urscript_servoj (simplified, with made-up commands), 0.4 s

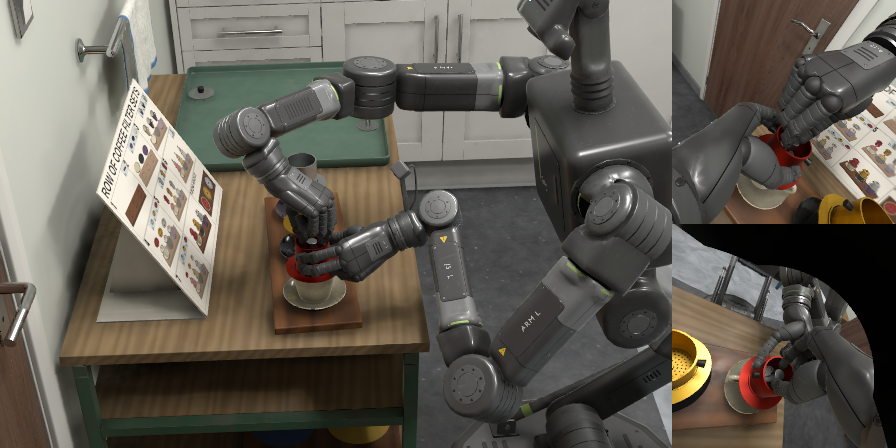R joints 104 3 -85 49 125 -110 -106, 509 2 148, -1 1 -100, -94 34 1, 7, tips 15 31 124, 15 63 125, 6 43 74, -10 40 66, -21 39 59. L joints 49 14 -65 125 -26 -103 136, 508 4 120, 76 -51 -41, -56 -83 0, 51, tips 15 -15 124, 24 -80 126, 7 -81 126, -10 -43 56, -22 -42 51. Torso joints 177. Base. Camera 563 1388 1099, -6 -83 -56, -100 8 -2
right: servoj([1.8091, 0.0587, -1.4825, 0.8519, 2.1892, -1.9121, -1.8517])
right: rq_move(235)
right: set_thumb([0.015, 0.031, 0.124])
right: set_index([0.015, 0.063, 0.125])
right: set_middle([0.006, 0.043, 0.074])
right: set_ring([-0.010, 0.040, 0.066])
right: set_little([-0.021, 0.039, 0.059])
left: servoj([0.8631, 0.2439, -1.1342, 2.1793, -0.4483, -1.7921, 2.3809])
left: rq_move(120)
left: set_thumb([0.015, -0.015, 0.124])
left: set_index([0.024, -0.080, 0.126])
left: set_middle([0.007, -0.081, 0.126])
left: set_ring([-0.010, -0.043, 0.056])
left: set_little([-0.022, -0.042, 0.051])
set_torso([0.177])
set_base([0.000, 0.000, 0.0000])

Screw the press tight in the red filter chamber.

right: servoj([1.8074, 0.0587, -1.4859, 0.8570, 2.1840, -1.9079, -1.8468])
right: set_thumb([0.015, 0.030, 0.124])
right: set_middle([0.006, 0.043, 0.073])
left: servoj([0.8627, 0.2446, -1.1342, 2.1785, -0.4491, -1.7896, 2.3833])
left: rq_move(160)
left: set_thumb([0.018, -0.045, 0.117])
left: set_index([0.023, -0.065, 0.123])
left: set_middle([0.007, -0.067, 0.123])
set_base([0.000, 0.000, -0.0001])
